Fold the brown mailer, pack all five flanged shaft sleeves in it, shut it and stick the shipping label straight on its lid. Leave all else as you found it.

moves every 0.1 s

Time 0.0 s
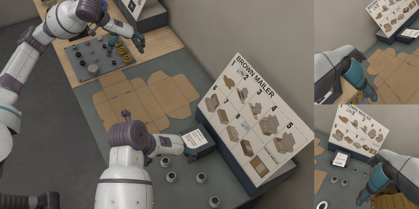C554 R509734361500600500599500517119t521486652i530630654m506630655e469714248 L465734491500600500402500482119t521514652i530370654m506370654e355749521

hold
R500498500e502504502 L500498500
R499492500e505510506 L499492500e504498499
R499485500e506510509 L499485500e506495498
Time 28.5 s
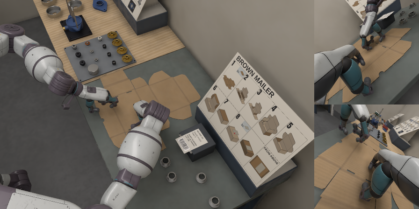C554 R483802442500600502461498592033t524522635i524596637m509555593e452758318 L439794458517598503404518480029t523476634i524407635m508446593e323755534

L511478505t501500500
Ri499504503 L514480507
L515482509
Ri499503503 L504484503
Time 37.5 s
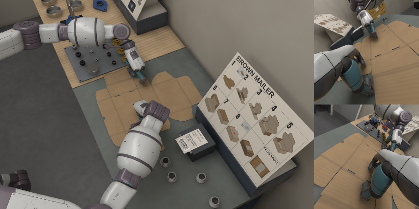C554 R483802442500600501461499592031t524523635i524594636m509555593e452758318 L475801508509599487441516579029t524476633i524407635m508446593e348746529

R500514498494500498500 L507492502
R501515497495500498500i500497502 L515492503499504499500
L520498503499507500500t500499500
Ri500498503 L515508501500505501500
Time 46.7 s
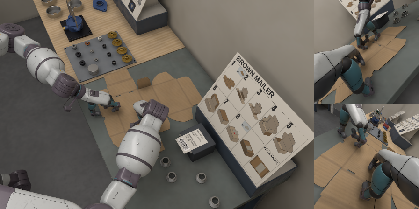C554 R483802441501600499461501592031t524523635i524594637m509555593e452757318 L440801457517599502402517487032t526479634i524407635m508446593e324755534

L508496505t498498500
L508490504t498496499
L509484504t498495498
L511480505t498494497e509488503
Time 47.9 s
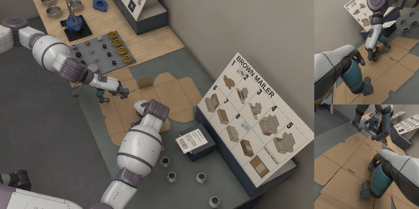C554 R483802442500600500462501592031t524523635i524594637m509555593e452757318 L451781461518598502402518487029t524476633i524407635m508446593e332746535

Ri499506504 L479512496e484502503
L477521496e480505503
L477523497e480507502
L481530499e480511500
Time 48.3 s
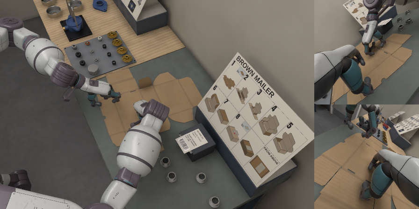C554 R483802442501600499462501592031t524523635i524594636m509555593e452757318 L441788459518598502403518487029t524476633i524407635m508446593e324748537

L487535502e482513499
L493525501e489508499
L499510501
L502501501
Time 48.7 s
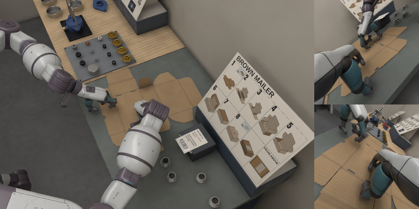C554 R483802442501600499462501592031t524523635i524594636m509555593e452757318 L437797460518598502402518487029t524476633i524407635m508446593e319751536

hold
Ri499506505
hold
hold
L501501501
Ri499506505
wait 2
R499502499 L506501491499502500500
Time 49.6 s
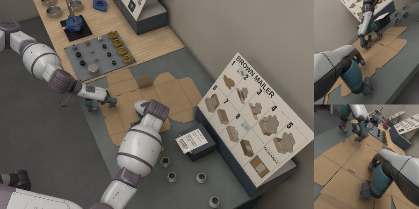C554 R483802442501600499462501592031t524523635i524594636m509555593e452757318 L437797460518598502402518487029t524476633i524407635m508446593e319751537

R500491502 L510501481499505500500
R502492514497503499500i499504503 L514501471500508500500
R505495524498508499500i500498499 L515501465501509500500e529506491
R505499528499510499500i501495496 L511505470500508500500
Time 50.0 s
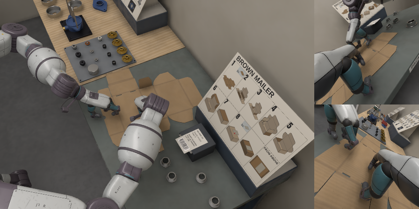C554 R485799447501600496467504594033t524523635i523599641m509555593e454756324 L442798448518598500402518497029t524476633i524407635m508446593e328754533

R505501527500509499500i501495496 L507509479500506500500
R503508516 L504512490
R500514506e499503503 L501511497
R500517500 L499507500
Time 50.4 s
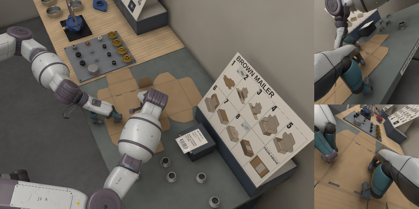C554 R486802454501600496474504597030t524523635i524593636m509555593e454756330 L444801442518598500402518502028t524475632i524407635m508446593e332757530

R500517498500501500500 Lt500501501
R500517498 Lt501502501
R500517498 Lt501503501
L501505501
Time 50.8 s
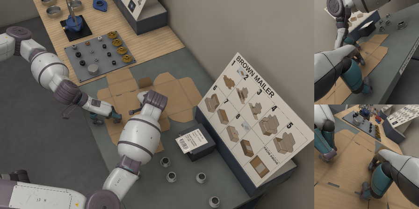C554 R486802454501600497475503597030t524523635i524593634m509555593e453757329 L444801442518598500402518503027t523474632i524407635m508446593e332757530

Ri499501504 Lt501504502
Rt500499500i499502504 L502504501
L506503503t502505502
Ri499502505 L510503505
Rt500499501i499503505 L512503505t501503502
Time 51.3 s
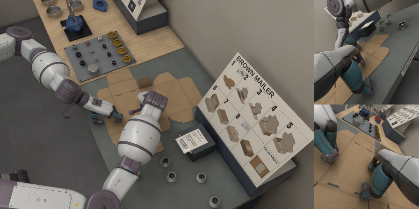C554 R486802455501600498476502597030t524523634i525592634m509555593e453757329 L445801443517598499402517503032t525478633i524407635m508446593e333757530

Ri499504506 L511503505
Rt500500501 L508499504t499500501
L507495504t498497500
Ri498505506 L507490503t497496499
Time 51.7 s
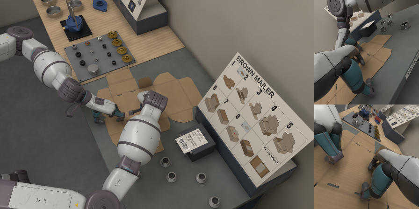C554 R486802455500600499476501597030t524523635i524592635m509555593e453757329 L447800444517599499401517502035t527482636i524407635m508446593e334756530

Ri498506506 L508486504t497494498e505489503
L507490504t497493497e504491503
Ri498507506 L507496503500500500500t496492496
L506500503t496492495
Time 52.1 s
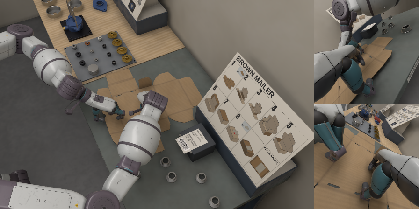C554 R486802455500600499476501597030t524523635i524592636m509555593e453757329 L448796444517599499402517502034t527480636i524407635m508446593e336754531

Ri498508506 Lt496492494
Lt495492494
Ri498508505 Lt495492495
L507501504
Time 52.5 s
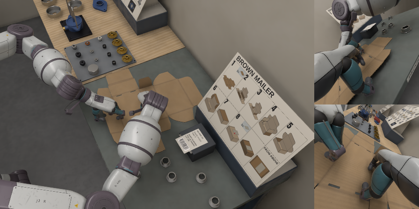C554 R486802454500600499476501597030t524522635i524592637m509555593e453757329 L447795443517599499402517502030t527477633i524407635m508446593e336753531

Lt495493496
Ri499508505 Lt494494496
L510497506
Ri499508504 L514489508t494495497
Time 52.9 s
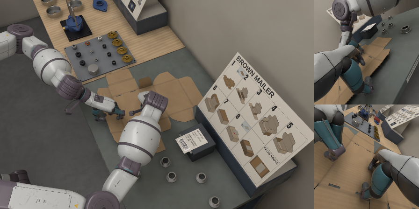C554 R487802454501600499476501597031t524522635i524593637m509555593e453757329 L448794443517599499402517502029t526476632i524407635m508446593e336753531

L519483510t493495497
L523483511t493495498
L525487512
Ri499508505 L523492512t496499500
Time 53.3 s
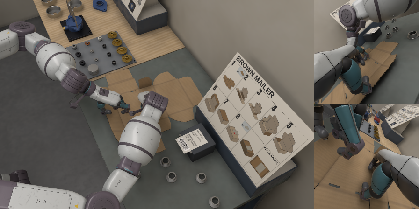C554 R487802454500600499476501597031t524522635i524593636m509555593e453757329 L455786446517599500402517502024t520471629i524407635m508446593e341749531

L514490507t502504503e507490501
L501485501t504505504
R498518499496499499500 L489487501500499500500
Rt500500499 L479501507500497500500t503502501
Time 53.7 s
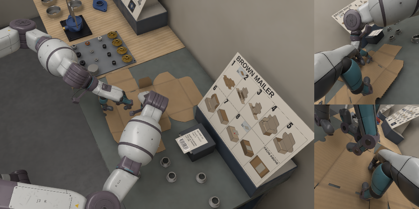C554 R487802454500600499476501597031t524523635i524593636m509555593e453757329 L456781447517598500402517502028t523475633i524407635m508446593e342746532

L473514515500495500500
L469519520499493500500
Ri498509506 L470521523499493500500e462502509
Rt500500501i498510506 L475523527500494501500e463499509
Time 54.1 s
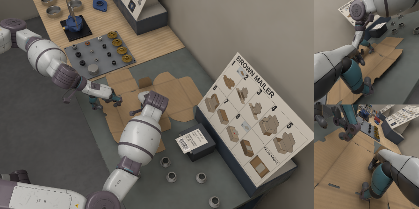C554 R487802455500600499476501597030t524523634i524593636m509555593e453757329 L443787455518598501402518493029t524476633i524407635m508446593e327748536

L480524531500495501500e464498508
L482526534500495501500e463498507
Ri498511506 L487521528500496500500
L494510515
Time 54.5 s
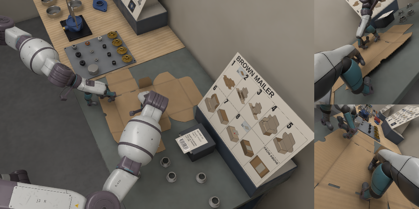C554 R487802455500600499476501597031t524523635i524593636m509555593e453757329 L435797468518598502403518486029t524476633i524407635m508446593e312747539

R498518498 L500504505
L503501501500500501500
hold
R498518499i498511506
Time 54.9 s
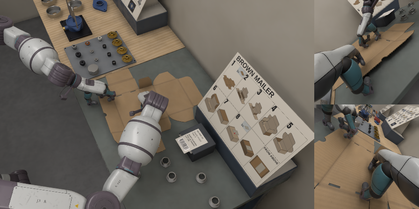C554 R487802454500600500476501597031t524523635i524593636m509555593e453757329 L435797469517598502403518485029t524476633i524407635m508446593e311747539

L504505499
L509511495500498500500
L516512495
L522506502
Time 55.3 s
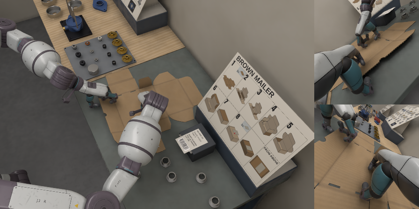C554 R487802454500600499476501597031t524523635i524593637m509555593e453757329 L438800467517598502403518484029t524476633i524407635m508446593e315750537

L523496509
L519483509e513490502
Ri498512506 L519476509e515486503
L525477511t499500500e518488501
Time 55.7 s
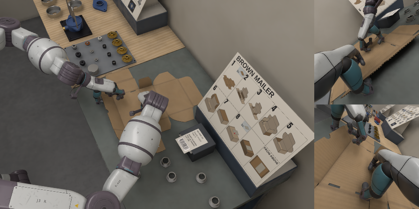C554 R487802454500600499476501597031t524523635i524593637m509555593e453757329 L446794470518598503403518484030t525477633i524407635m508446593e321747538

L530483514e520492498
Ri498512505 L534490515e521495497
L533498515t499498499e520498496
L527505513e516501495
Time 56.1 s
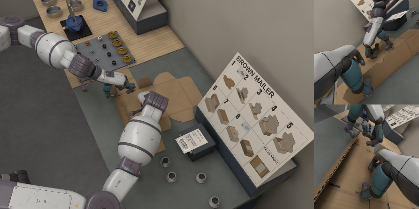C554 R487802454500600500476501597031t524523635i524594637m509555593e453757328 L459789475517598502403517484031t525478634i524407635m508446593e330745536

L521509510t499497498e510503496
L515510507
L510500505500502501500t499498499
L508479504500508503500
